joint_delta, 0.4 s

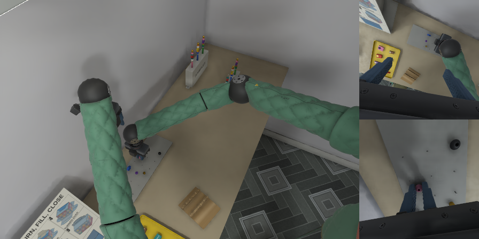R joints 67 35 -89 69 76 -72 -45, 912 -282 23, 0 0 -100, -99 15 0, 15. L joints 71 0 -51 71 56 -116 55, 888 -150 421, 0 0 -100, 0 -100 0, 110. Torso joints 834. Base. Camera 501 207 1123, 22 -56 -80, -94 -33 -2

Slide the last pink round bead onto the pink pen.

R509509506518501486507497 L500500500501500500500500 B500500500
